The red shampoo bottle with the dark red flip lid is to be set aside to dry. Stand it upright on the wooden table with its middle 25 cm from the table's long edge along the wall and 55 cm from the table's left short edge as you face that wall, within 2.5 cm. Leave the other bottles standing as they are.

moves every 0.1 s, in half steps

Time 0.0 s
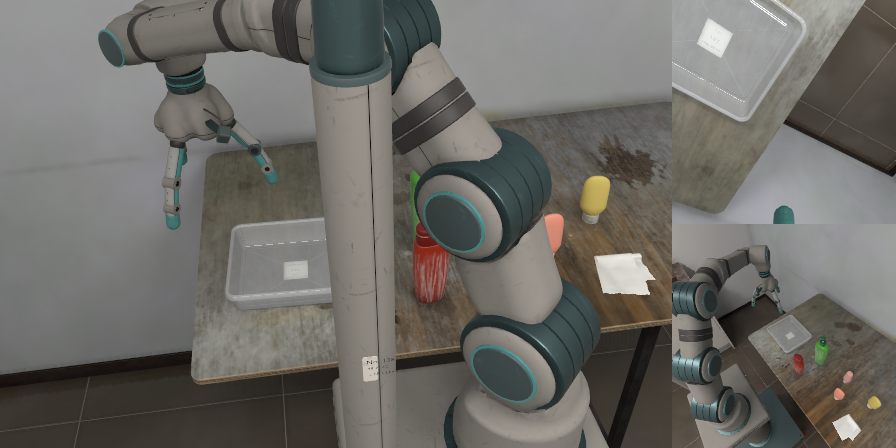C539 R435666487500600499401500488184t500394679i591553679m409553679e504572408

Rt500501500i499500500m501500500
R514500496500498500500t500512500i490494500m510494500
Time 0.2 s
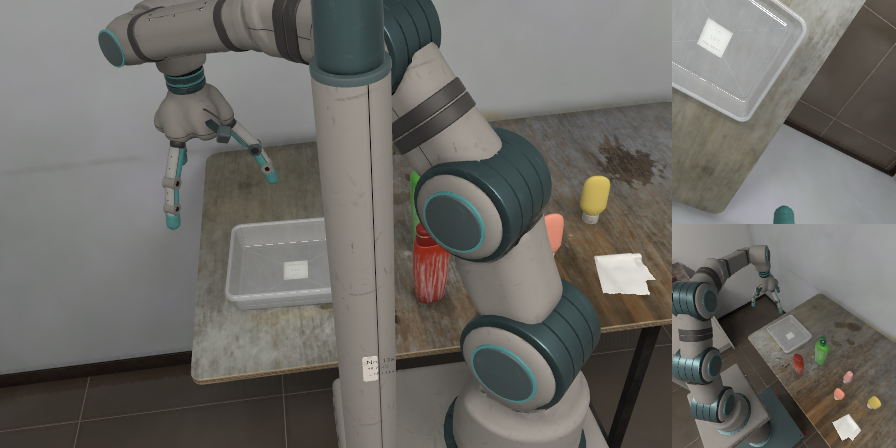C539 R435666487500600499401500488184t500395679i590552679m410552679e504572408

R535498493500494500500
R560496488500488500500t500510499i491495499m509495499
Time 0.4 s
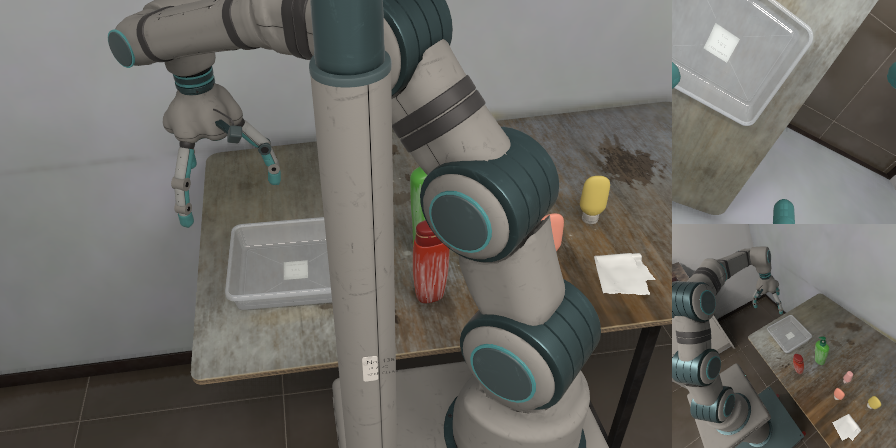C539 R440666486500600499401500485169t500406679i582547679m418547679e507570407

R582494484500484500500t500507499i491495499m509495499
R592494482500482500500t500506500i490495500m510495500
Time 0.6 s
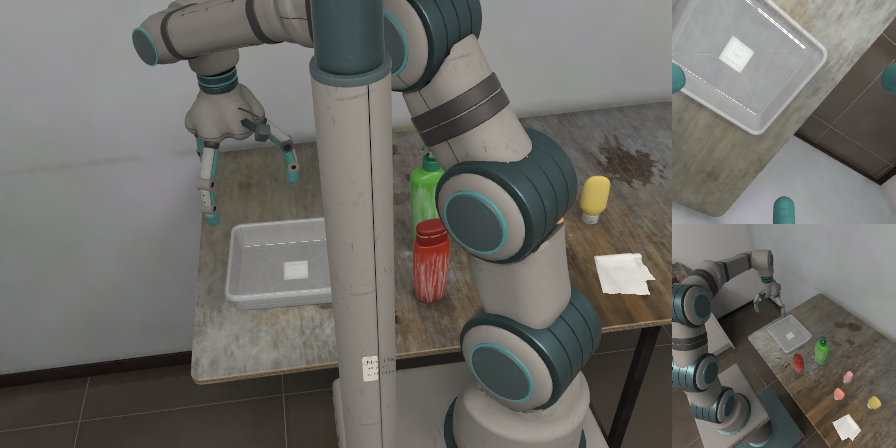C539 R450665484500600500402499478158t500410679i576544679m424544679e513567404

R594494480500480500500t500506500i490494500m510494500
R596494480498480499500t500506500i489494500m511494500
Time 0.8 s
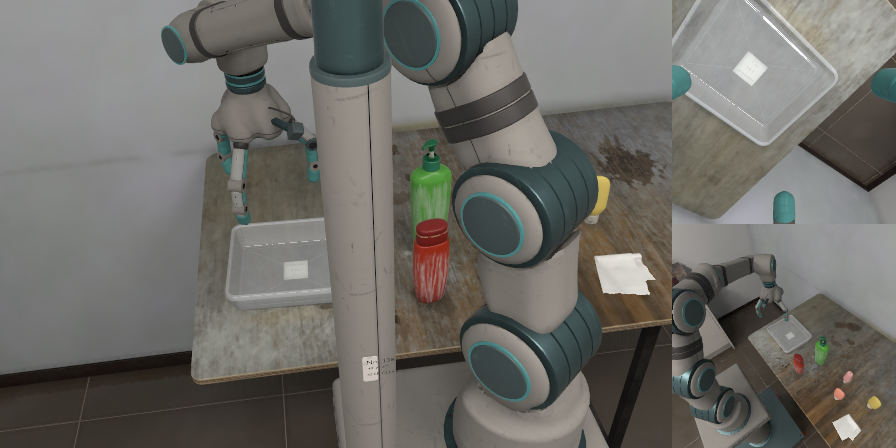C539 R458665482499600500404499473149t500413679i572542679m428542679e520563399

R598496481500482497500t500507500i490494500m510494500
R598500481500482497500t500508500i490494500m510494500
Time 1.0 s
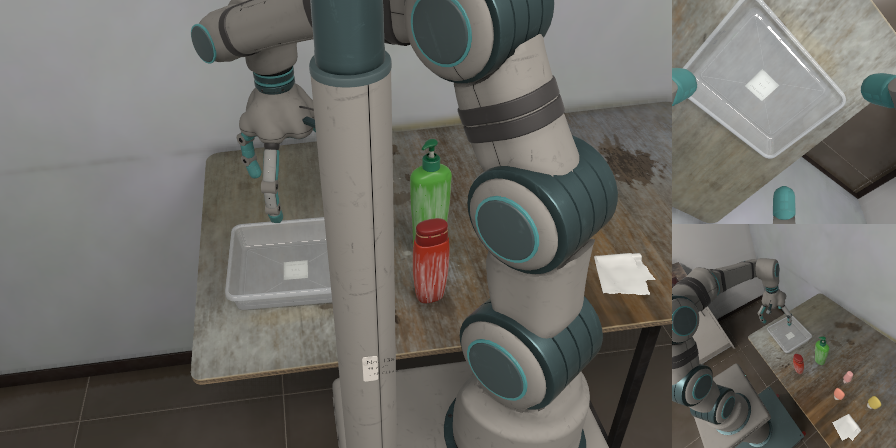C539 R472665479499600500407499464133t500418679i564537679m436537679e526561395

R597500483500482497500t500508500i496497500m504497500
R595502484500482497500t500509500i496497500m504497500
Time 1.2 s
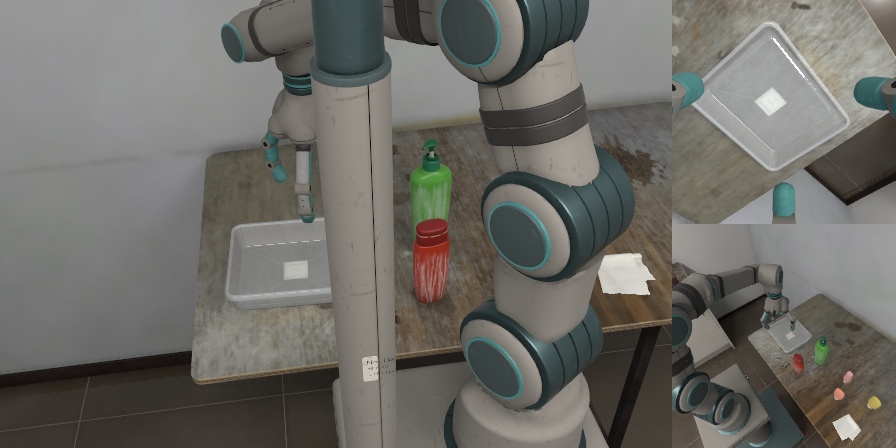C539 R483665478499600500410499457124t500424679i561535679m439535679e532560390

R594508486500480497500t500509500i496498500m504498500
R594514486498480499500t500509500
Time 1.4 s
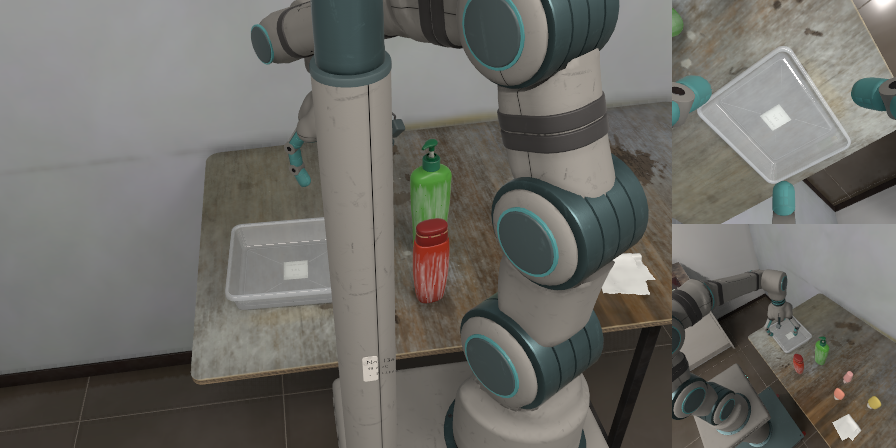C539 R493666476499600500413499450117t500430679i558533679m442534679e536559386

R595516487498482499500t500504500i490495499m510495499
R596520490500482497500t500503500i499500500m501500500
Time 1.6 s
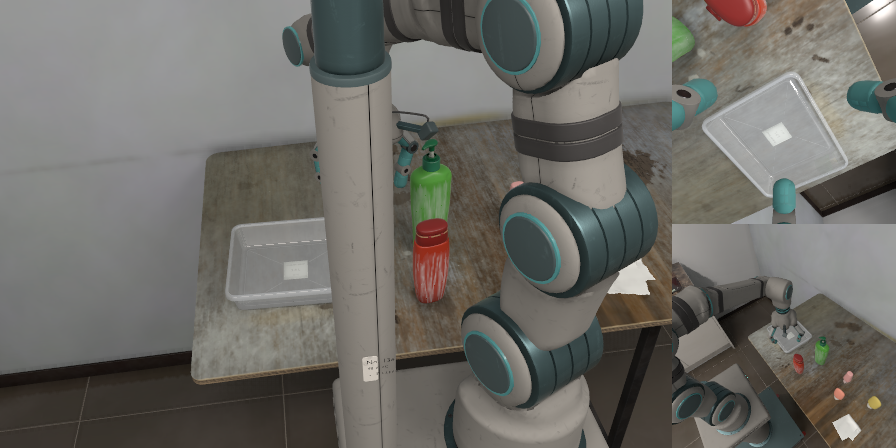C539 R504668475499600499417499444108t500432679i554531678m446531678e539558382

R593528496500482497500t500509499i491494499m509494499
R588532502500482497500t500502500i504502500m496502500
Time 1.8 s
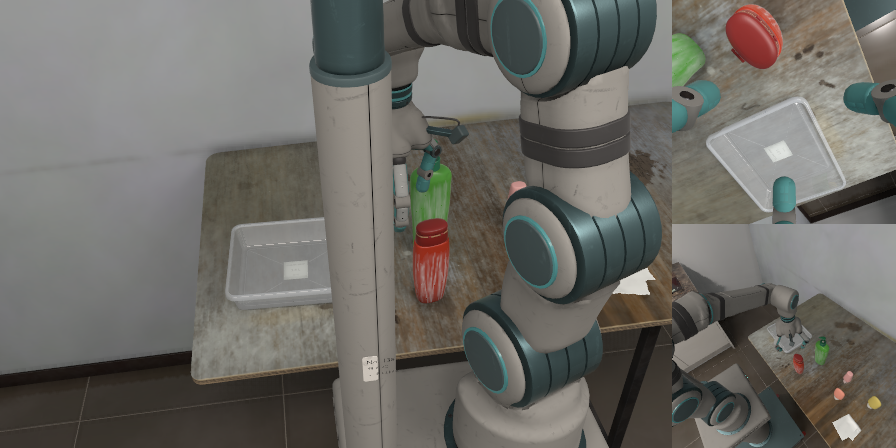C539 R512670474499600499420499440106t500435679i553531678m447531678e541558380

R582534509501480498500
R566530512501484498500
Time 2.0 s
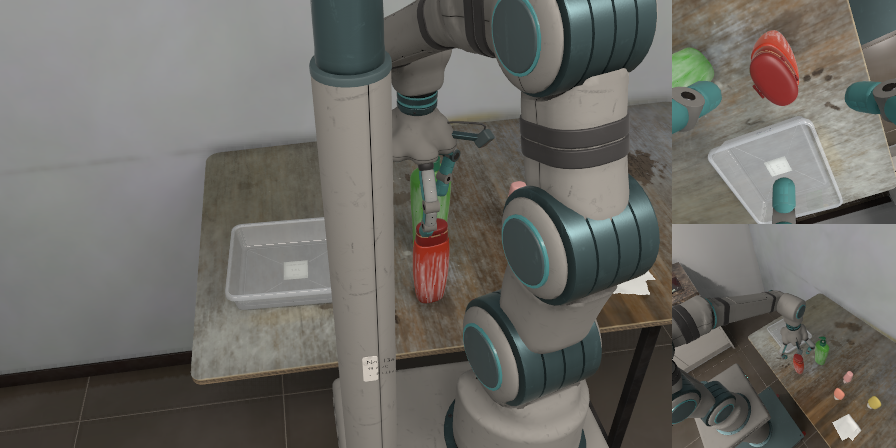C539 R523675475499600499426499433109t500435679i555532678m445532678e542559380

R548522512500488497500
R528512508
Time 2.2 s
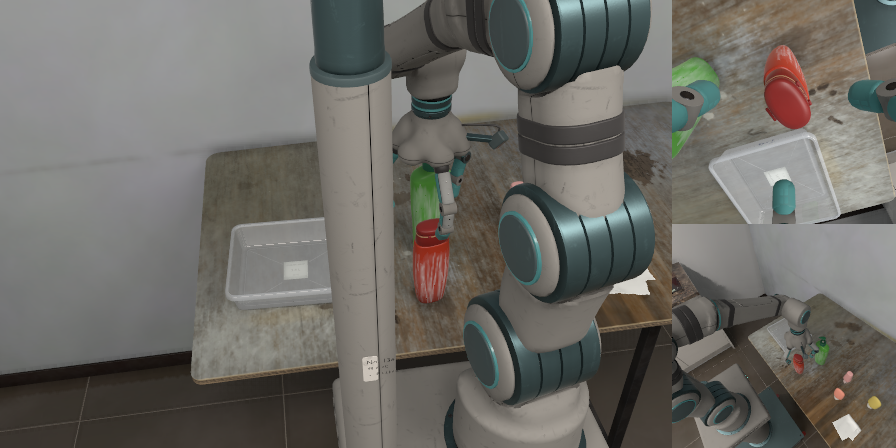C539 R527677477500600498429499430111t500435679i557533678m443533678e541559382

R510504503501498498500
hold
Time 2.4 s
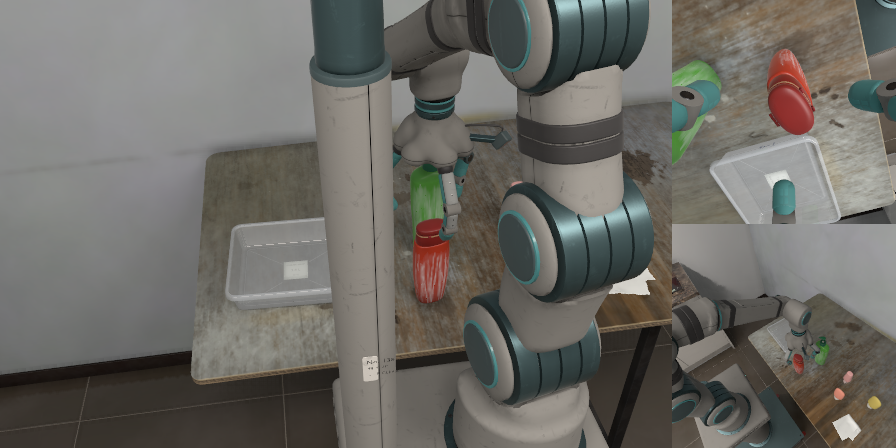C539 R528677477500600499429499430111t500435679i557533678m443533678e541559382

R499500502501500498500
hold
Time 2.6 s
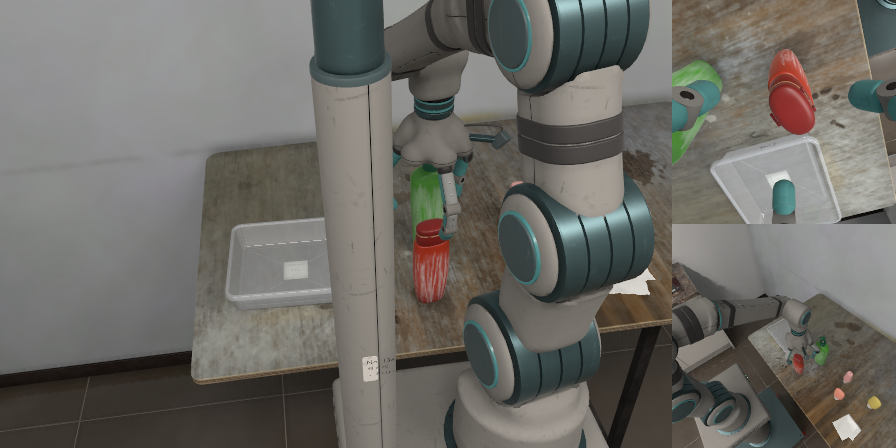C539 R528678477500600499429500430111t500435679i557533678m443533678e541559382

R497512500
R496530502
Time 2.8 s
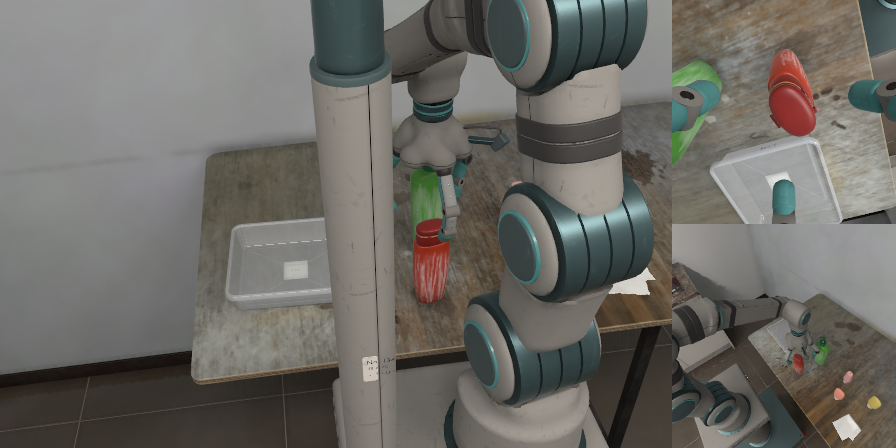C539 R527680477500600499429500430111t500435679i557533678m443533678e541559383

R496554502
R496572502
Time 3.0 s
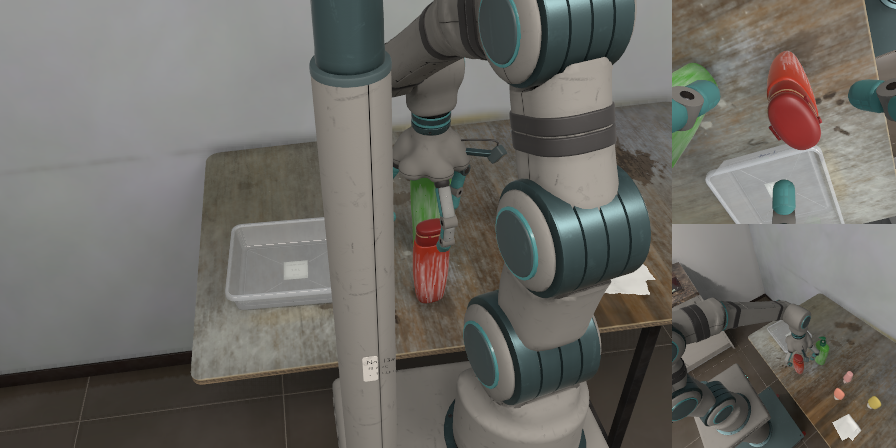C539 R527686477500600499429500430111t500435679i557533678m443533678e540559386

R497574500
R500564500
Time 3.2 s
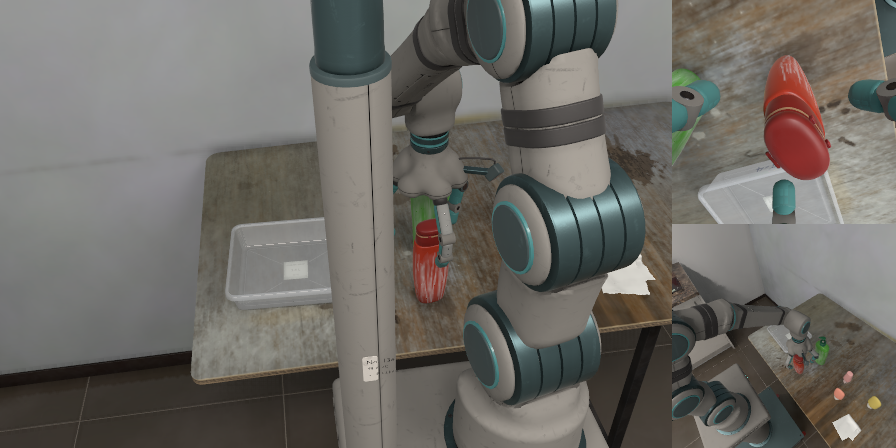C539 R527694477501600499429500430111t500435679i557533678m443533678e538561391

R501550498
R501534498
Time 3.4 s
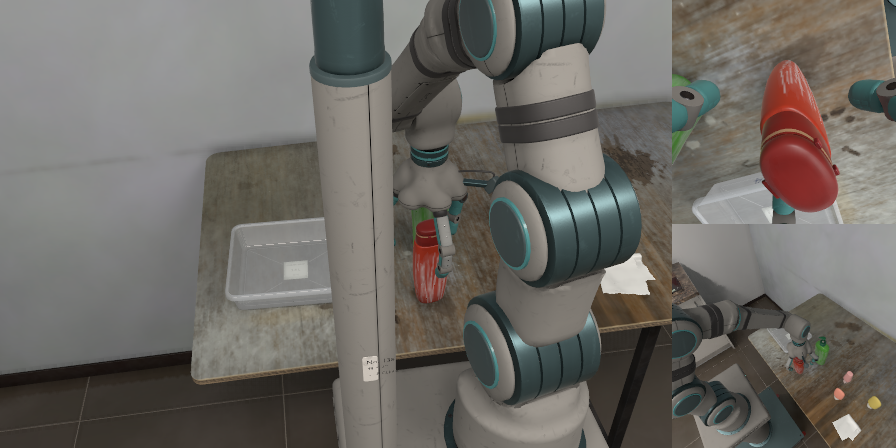C539 R527700477500600499429500430111t500435679i557533678m443533678e537562394

R501518498
hold
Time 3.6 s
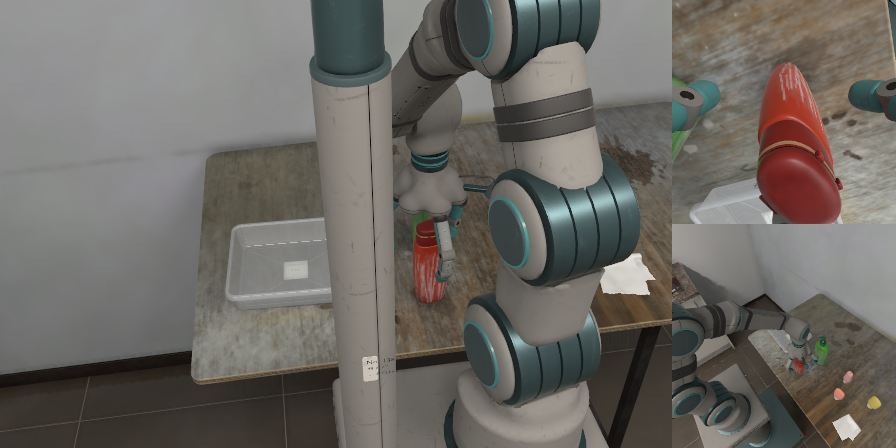C539 R527701477500600499429500430111t500435679i557533678m443533678e537562395

hold
Rt500501500i499499500m501499500
Rt500512500i489494500m510494500
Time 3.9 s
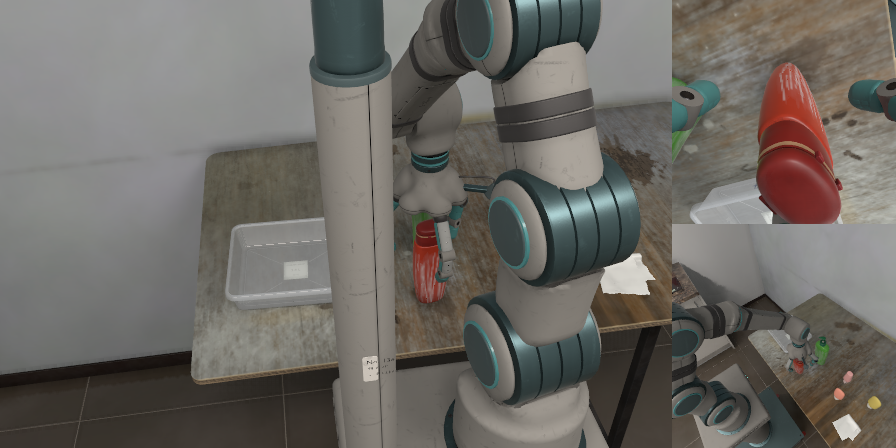C539 R527701477500600499429500430111t500435679i557533678m443533678e537562395

hold
Rt500512500i490494500m510494500
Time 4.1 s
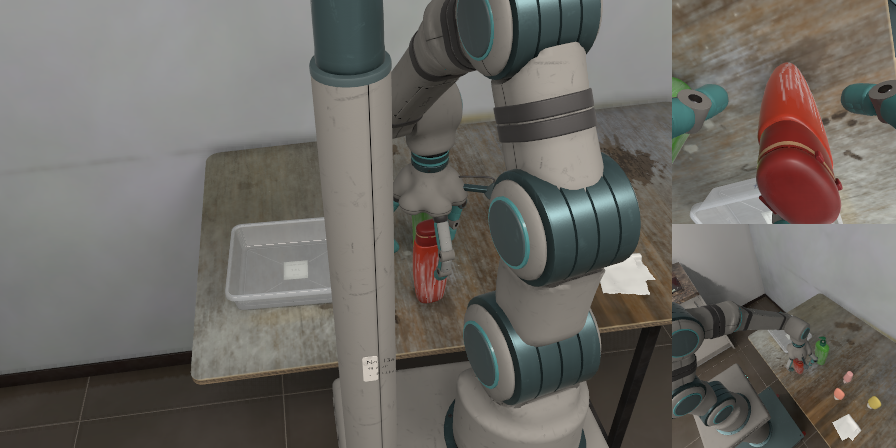C539 R527701477500600499429500430094t500444679i549529678m450529678e537562395

Rt500512500i490494500m510494500
Rt500512500i490494500m510495500
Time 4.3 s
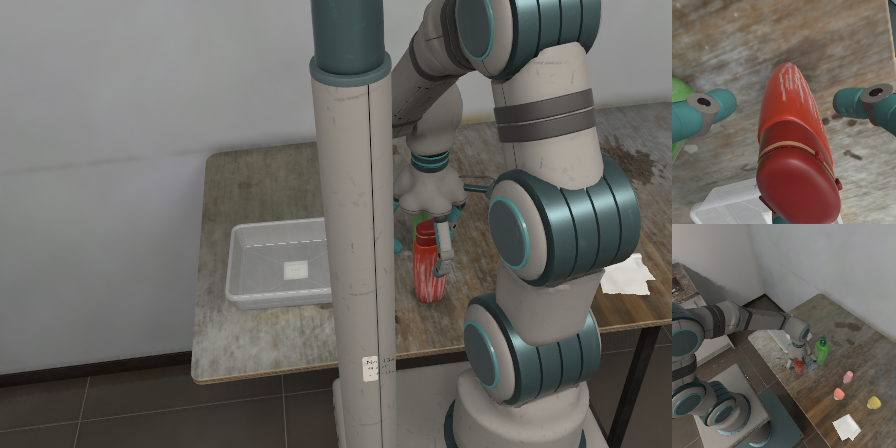C539 R527701477500600499429500430082t500450679i545526678m455526678e537562395

Rt500512500i490494500m510495500
Rt500512500i490494500m510495500
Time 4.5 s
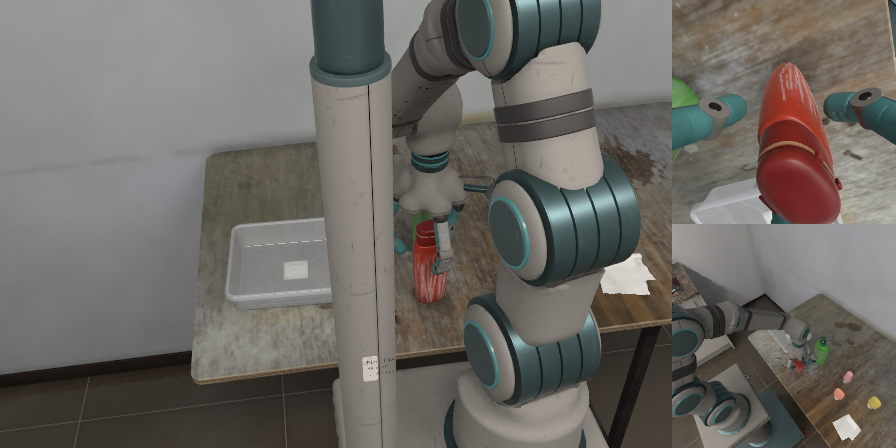C539 R527701477500600499429500430070t500457679i539523678m460523678e537562395

Rt500512500i490495500m509494500
Rt500512500i490495500m510494500
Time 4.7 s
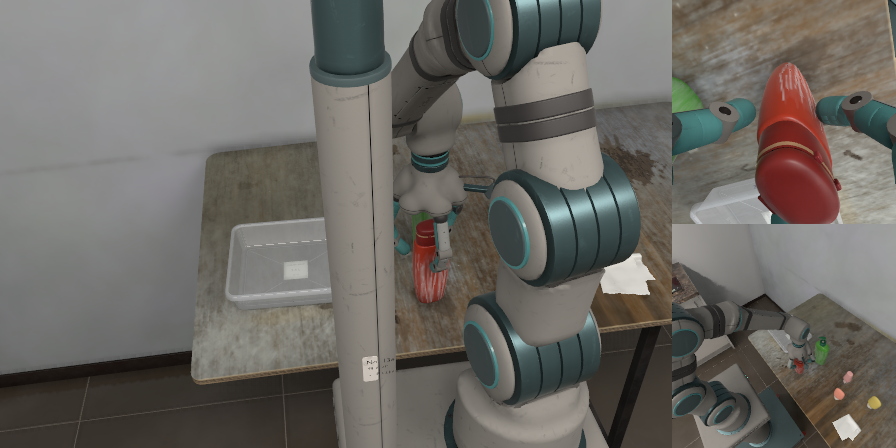C539 R527701477500600499429500430053t500466679i532519679m467519679e537562395

Rt500505500i490494500m510494500
Rt500501499i499499499m501500500
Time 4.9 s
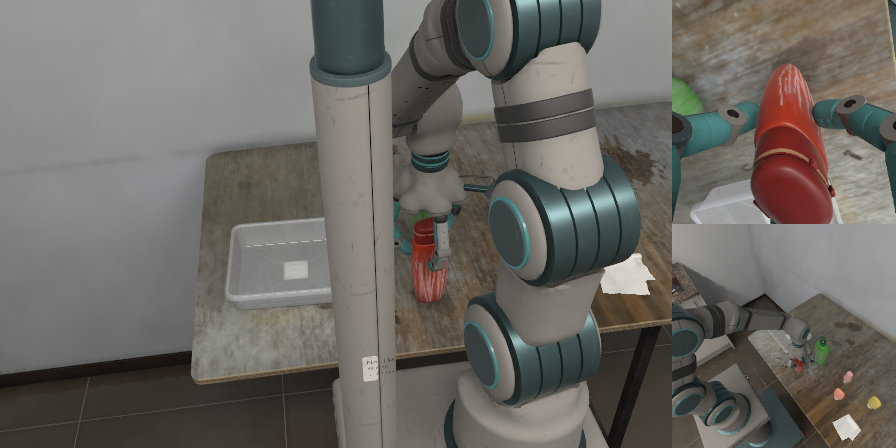C539 R527701477500600499429500430044t500470680i529518680m473516679e537562395

Rt500505497i495494496m503498497
Rt500511495i489491493m508496495
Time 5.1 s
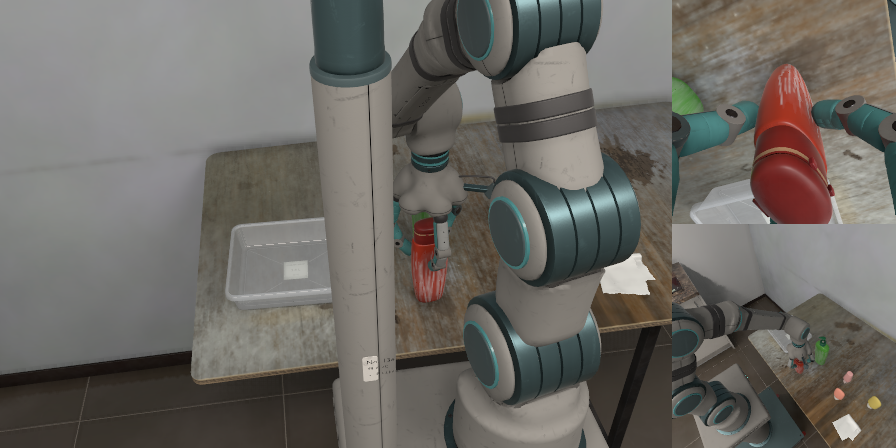C539 R527701477500600499429500430045t500469679i529518679m473515678e537562395

Rt500513495i486489493m512493494
R500488500t500512495m510495495
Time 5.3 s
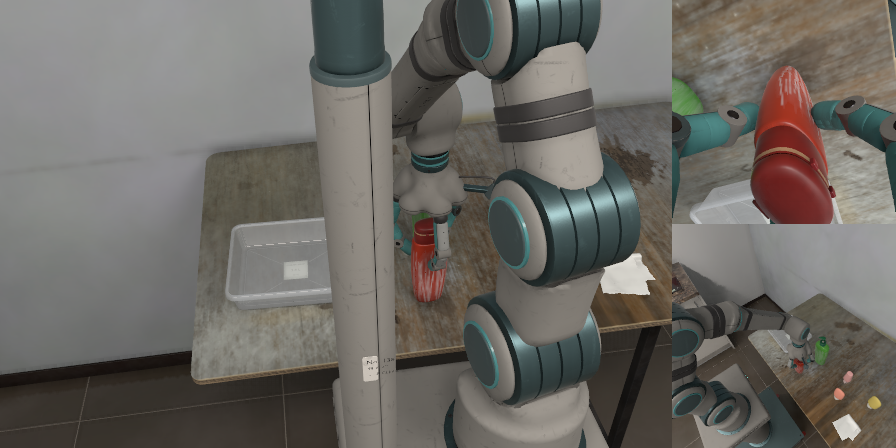C539 R527701477500600499429500430042t500471678i528518678m475514677e537562395

R500472500i486489493
R504452501m509496496
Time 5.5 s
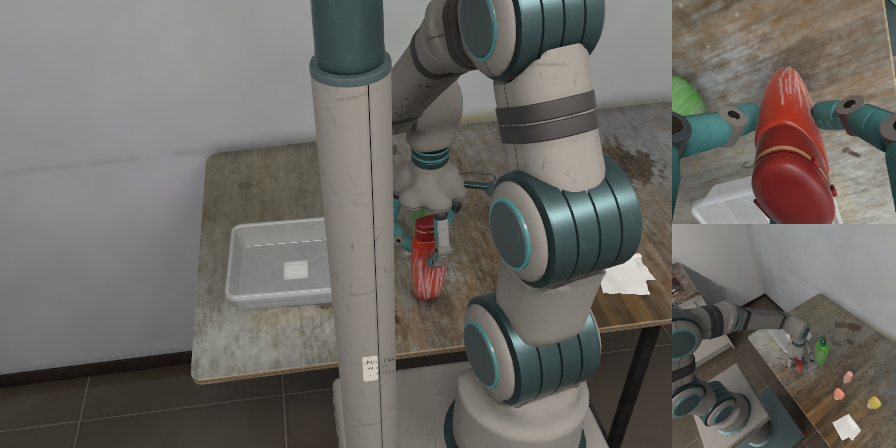C539 R527698477500600500429500430041t500471678i529518678m475514676e537562393

R511436502
R526424509m509497497
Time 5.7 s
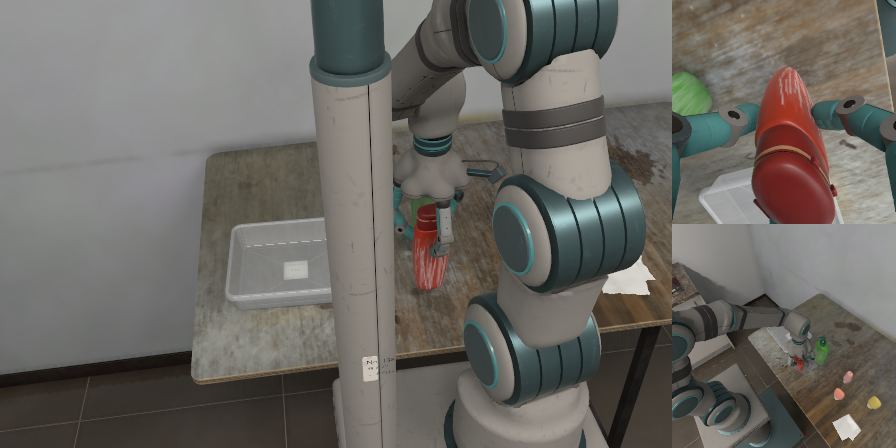C539 R528691477500600500429500430041t500471678i529518678m475514676e539560389

R547414519
R559412524
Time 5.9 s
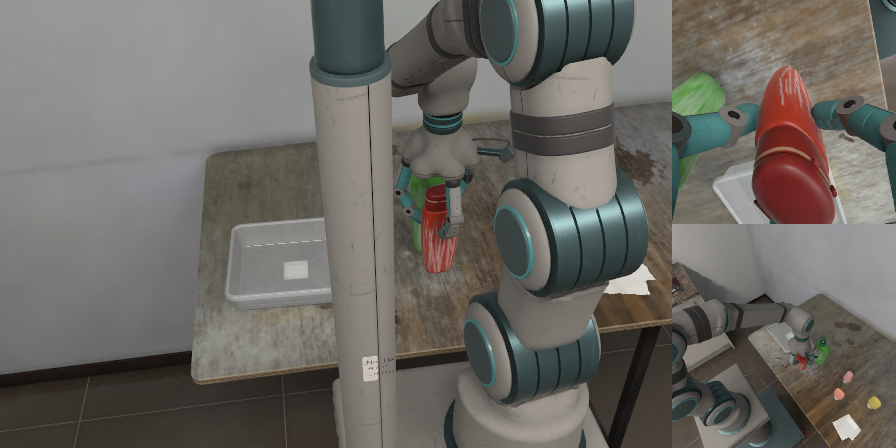C539 R533682479500600500429500430041t500471678i529518678m475514677e541559386

R559414530
R558418534i486488492m509497496
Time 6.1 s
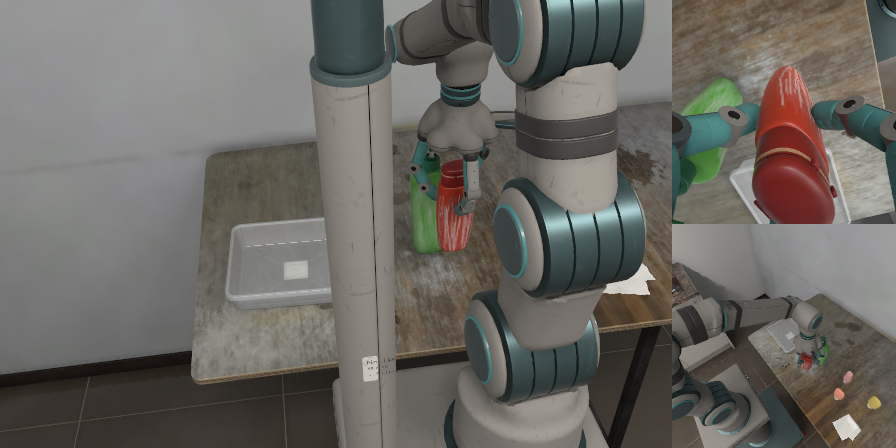C539 R538675481500600500429500430041t500471678i529518678m475514677e542559384

R558420540
R559426548
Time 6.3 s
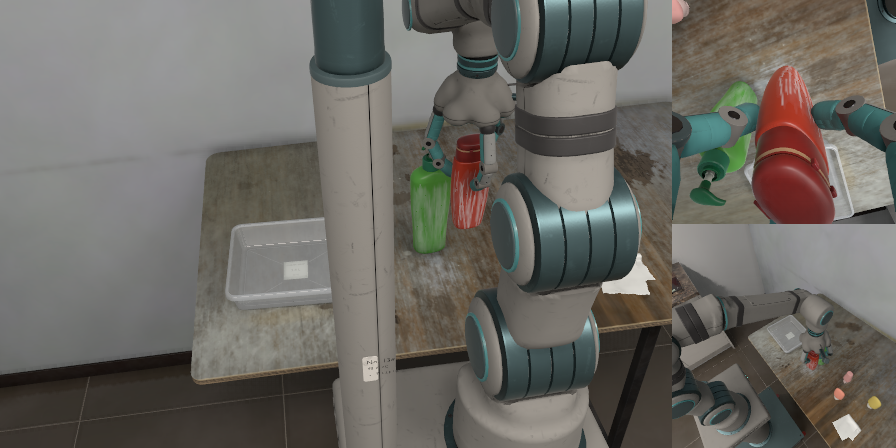C539 R544666485500600500429500430041t500471678i529518678m475514677e542558385

R558432558
R555444571
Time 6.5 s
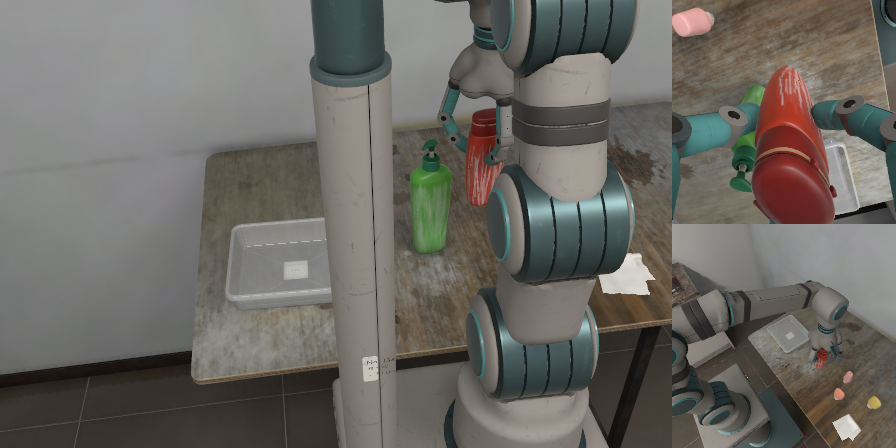C539 R551658491500600500429500430041t500471678i529518678m475514677e542559390

R548460586i487487493m509498496
R534486595
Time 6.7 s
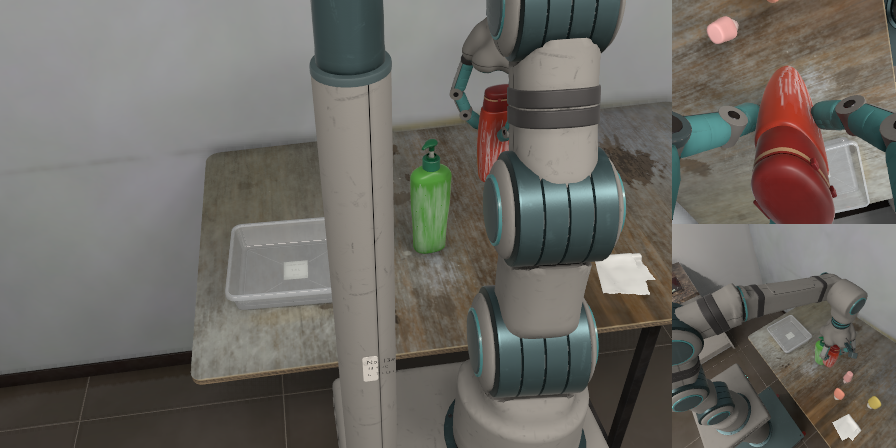C539 R558651502500600499429499430041t500471678i529518678m475514677e543560399

R519508601
R505528602
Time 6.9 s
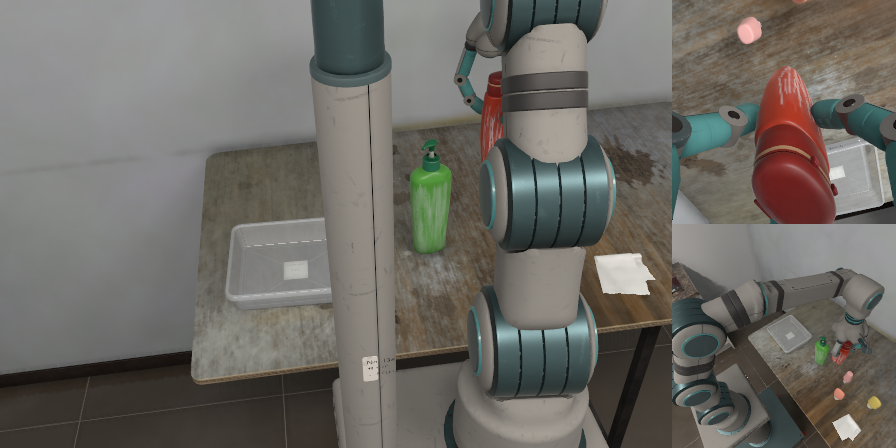C539 R560652513500600499429499430041t500471678i529517678m476514676e543564410

R496546600
R486558596m507498497
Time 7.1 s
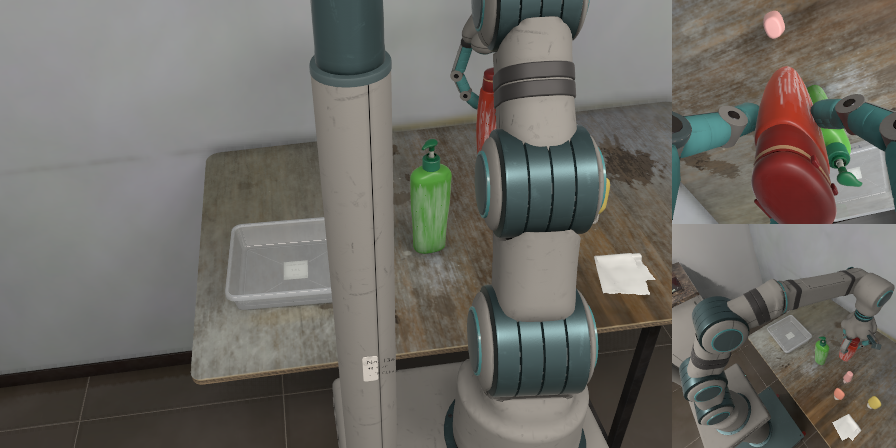C539 R560655522500600498429499430041t500471678i529517678m476514676e543569421

R480564591
R477566585
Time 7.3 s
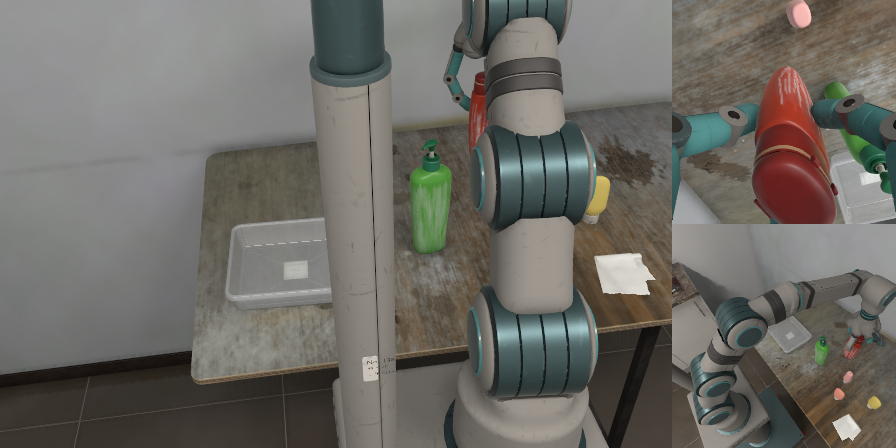C539 R558664535500600498429499430041t500471678i529517678m476514676e542575431

R473568580
R473568577
